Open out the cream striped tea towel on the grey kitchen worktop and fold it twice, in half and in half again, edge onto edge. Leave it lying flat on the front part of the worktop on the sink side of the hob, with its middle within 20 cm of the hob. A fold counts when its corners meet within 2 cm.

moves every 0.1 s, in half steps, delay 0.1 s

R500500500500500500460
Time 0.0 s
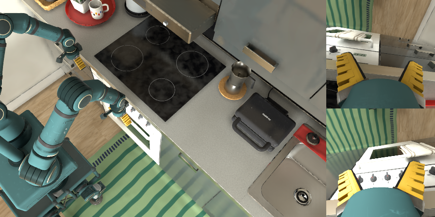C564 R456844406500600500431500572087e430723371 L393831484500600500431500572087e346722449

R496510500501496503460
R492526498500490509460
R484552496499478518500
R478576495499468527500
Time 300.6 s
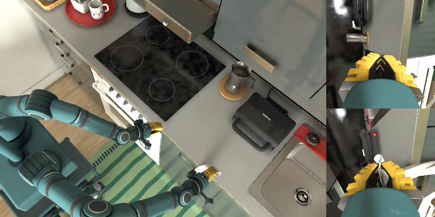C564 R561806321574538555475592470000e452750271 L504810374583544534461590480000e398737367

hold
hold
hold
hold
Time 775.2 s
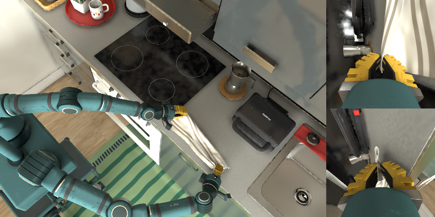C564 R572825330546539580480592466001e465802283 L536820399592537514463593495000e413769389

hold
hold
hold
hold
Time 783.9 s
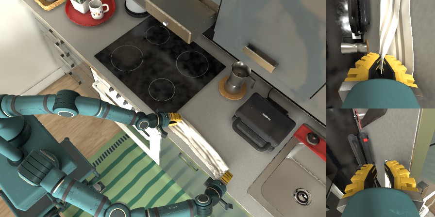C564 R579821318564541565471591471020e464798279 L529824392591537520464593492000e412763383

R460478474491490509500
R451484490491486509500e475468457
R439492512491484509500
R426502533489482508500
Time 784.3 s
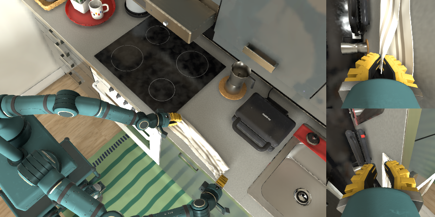C564 R570817314557549566468587463023e460793270 L529825392591537520464593492000e412763383

R420506543489482508500 L498498499
R418508547489480508500
R420508548491480509500
R422508549491480509500e480470478 Le501500498
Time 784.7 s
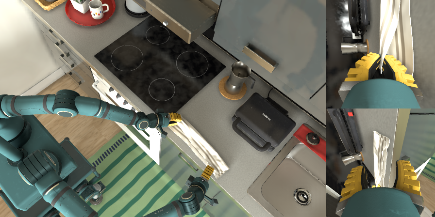C564 R554818322546557568470582452061e453788261 L528824392591537520464593492000e412763383

R429510552489482508500
R437512559490482506500
R445518564490482506500
R454520564493482505500
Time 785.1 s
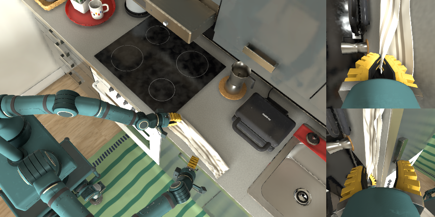C564 R540820333535563569472577443061e450782258 L528824392591537520464593492000e412763382

R456518565493482505500
R457516563492484502500
R464514551492488502500
R476510532496492503500
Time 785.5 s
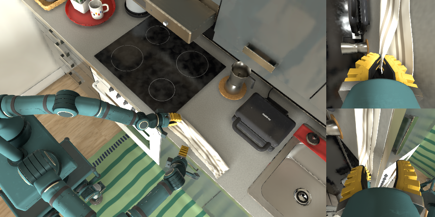C564 R531824346525568569477573436061e452780260 L528824392591537520464593492000e412763382

R489506517
R496502507
hold
hold
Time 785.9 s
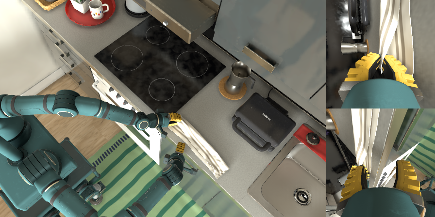C564 R528825350523569569478572434061e453779262 L528824392591537520464593492000e412763382

hold
hold
hold
hold
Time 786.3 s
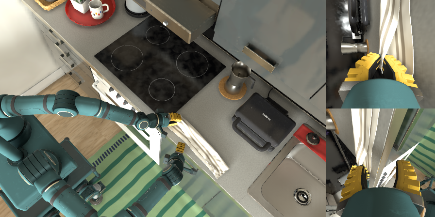C564 R528825349523569569478572434061e453779262 L528824392591537520464593492000e412763382

hold
hold
hold
hold
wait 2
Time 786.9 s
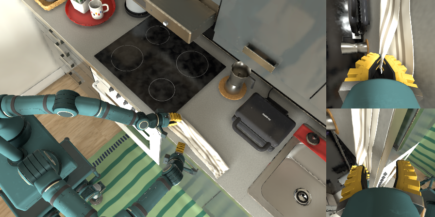C564 R528825349523569569478572434061e453779262 L528824392591537520464593492000e412763382

hold
hold
hold
hold
hold
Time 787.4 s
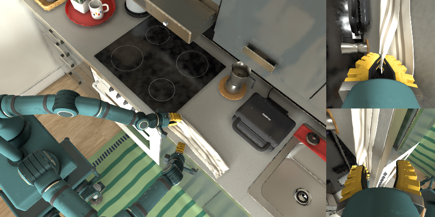C564 R528825349523569569478572434061e453779262 L528824392591537520464593492000e412763382

hold
hold
hold
hold
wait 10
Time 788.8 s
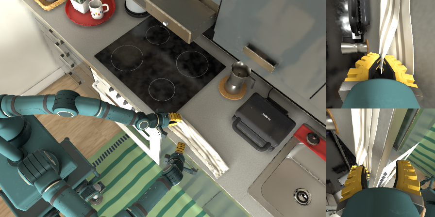C564 R528825349523569569478572434061e453779262 L528824392591537520464593492000e412763382

hold
hold
hold
hold
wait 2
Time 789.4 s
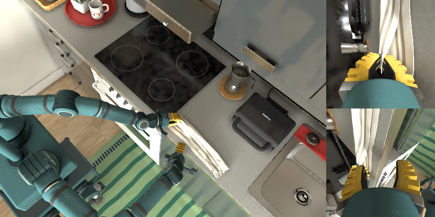C564 R528825349523569569478572434061e453779262 L528824392591537520464593492000e412763382

hold
hold
hold
hold
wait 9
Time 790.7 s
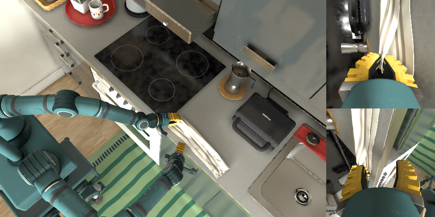C564 R528825349523569569478572434061e453779262 L528824392591537520464593492000e412763382

hold
hold
hold
hold
hold
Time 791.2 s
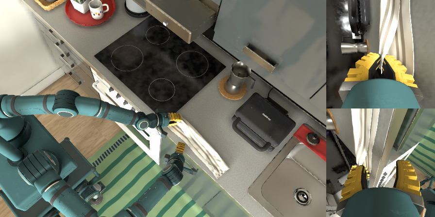C564 R528825349523569569478572434061e453779262 L528824392591537520464593492000e412763382

hold
hold
hold
hold
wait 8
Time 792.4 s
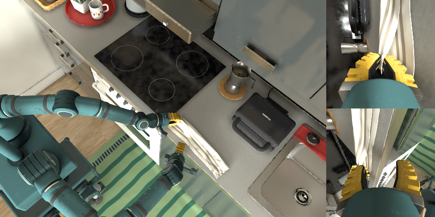C564 R528825349523569569478572434061e453779262 L528824392591537520464593492000e412763382

hold
hold
hold
hold
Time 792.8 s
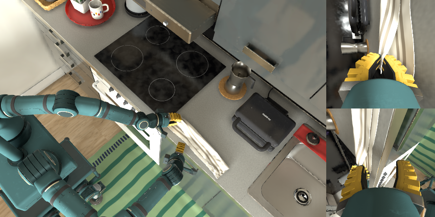C564 R528825349523569569478572434061e453779262 L528824392591537520464593492000e412763382

hold
hold
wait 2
R500506509500504500520
R499514520501510498500
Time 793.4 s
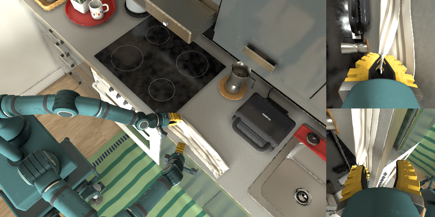C564 R528825349523569569478572434061e453779262 L528824392591537520464593492000e412763382

R495522534504516497500e510472515
R495528543504522497500e514462521
R495528547505524498500e520450534
R495530547506524497500e527434551
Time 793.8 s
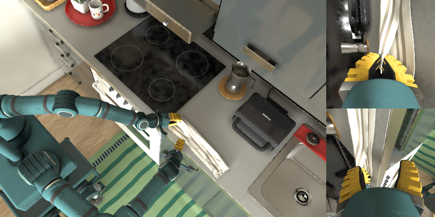C564 R528829355530568567472574438080e455774265 L528824392591537520464593492000e412763382

R496526541505520496500e528420565
R494524536504514497500e527416576
R497520526503508499500e521454554
R500518521e513498523
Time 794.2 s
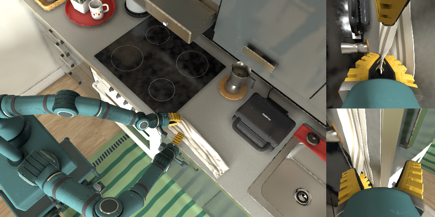C564 R527835364541564565466576445081e461760277 L528824392591537520464593492000e412763382

R501516514
R501512512
hold
hold
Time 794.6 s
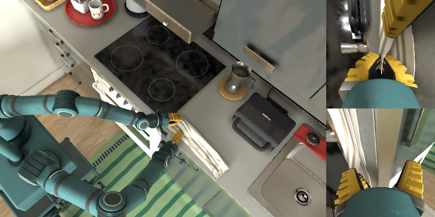C564 R527838368542564564465577446081e463762279 L529824392591537520464593492000e412763382

hold
R502500501
hold
hold
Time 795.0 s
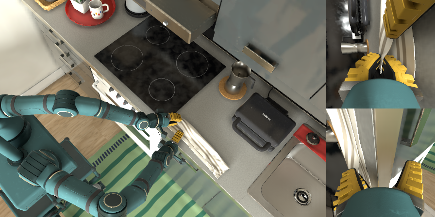C564 R527839368542564564465577446081e463763279 L528824392591537520464593492000e412763382

R500502500
R500504500e499516490
R500508500e497524485
R500508500e500524491
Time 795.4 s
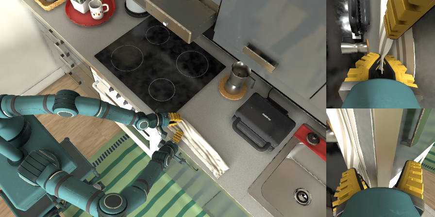C564 R527839368542564564465577446081e463764279 L528824392591537520464593492000e412763382

R500508500e499522490
R500506500e499522490
R498508499e499524490
R500506500e499526490
